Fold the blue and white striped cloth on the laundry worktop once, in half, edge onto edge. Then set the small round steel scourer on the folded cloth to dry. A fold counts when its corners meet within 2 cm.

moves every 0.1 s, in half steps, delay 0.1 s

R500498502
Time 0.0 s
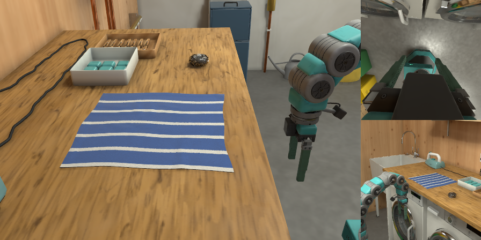C530 R572640426500600500505500600080e631567437

R500494502
R500484502e500484500
R500468502e500466500
R500454502e500456500
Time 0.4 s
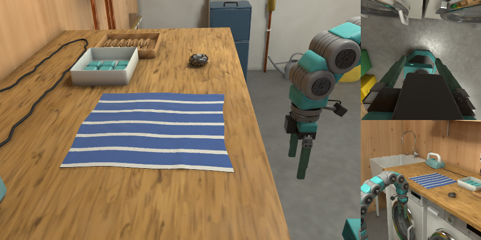C530 R572637426500600500505500600080e631566437

R500446500e500456500
R500452500e500458500
R502458502e500460500
R502460502e500460500
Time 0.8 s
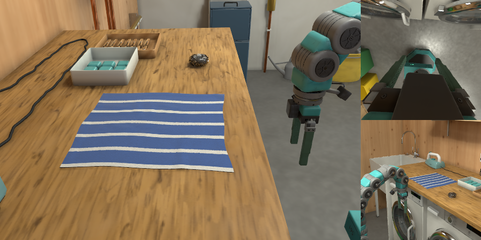C530 R572627426500600500505500600080e631556437

R500462502e500460500
R500460502e500460500
R500462502e500462500
R500476502e500466500
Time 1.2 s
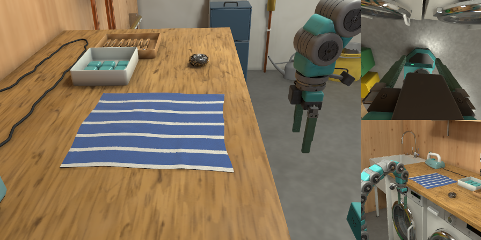C530 R572618426500600500505500600080e631547437

hold
hold
hold
R500496500
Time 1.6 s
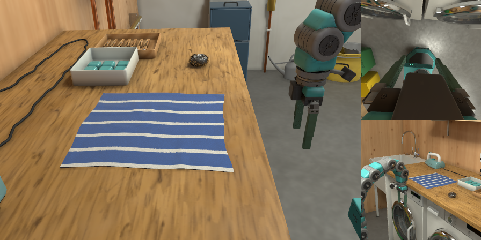C530 R572616426500600500505500600080e631543437

hold
R500492500500500502460
R500472498499502506460
R497446493500506512460
